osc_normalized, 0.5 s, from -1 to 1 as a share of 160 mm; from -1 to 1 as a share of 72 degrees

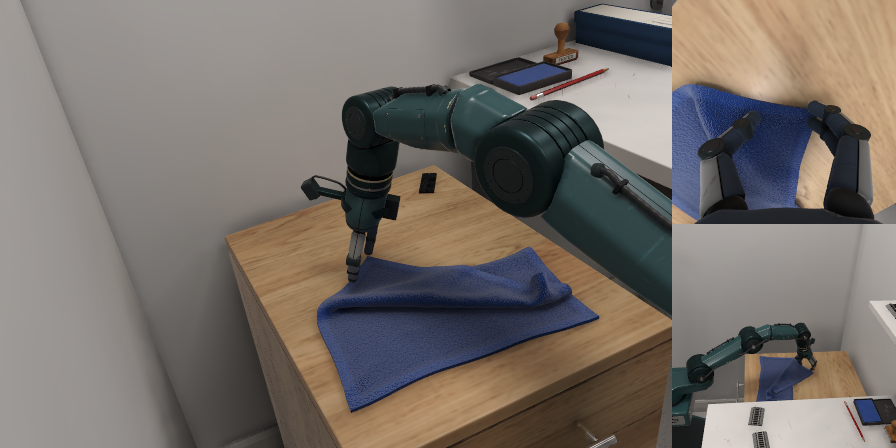R 672 183 31, 20 16 -97, 79 -61 6, 48, tips 0 -32 122, 10 30 123, -10 31 123. Camera -17 433 524, 82 -27 -50, -39 -91 -15

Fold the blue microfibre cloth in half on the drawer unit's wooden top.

[0.011, -0.020, -0.062, 0.004, -0.004, -0.007, 0.32, 0.000, 0.011, 0.000, 0.000, -0.005, 0.000, 0.000, -0.005, 0.000]
